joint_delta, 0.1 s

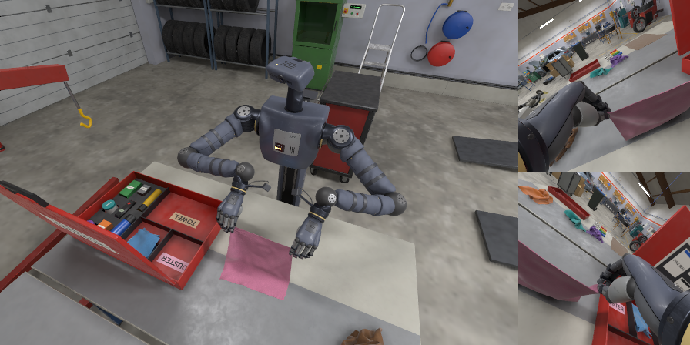R joints 72 31 -75 120 24 -93 78, 553 -65 209, 30 0 -95, 95 -1 30, 0, tips 15 44 122, 21 55 124, 4 54 125, -12 51 121, -28 54 109. L joints 49 53 -48 125 33 -70 63, 554 177 209, 30 -21 -93, -95 1 -30, 0, tips 13 -44 125, 21 -51 126, 4 -49 126, -13 -47 122, -28 -49 109. Torso joints 708. Base. Camera 1011 228 982, -69 -28 -67, -38 92 1

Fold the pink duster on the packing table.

R481506484527481488520500t501503499i500499499m500500500r500500500l500500500 L466516497527474509521500t504480492i499514494m500507497r500500500l500500500 B500500500
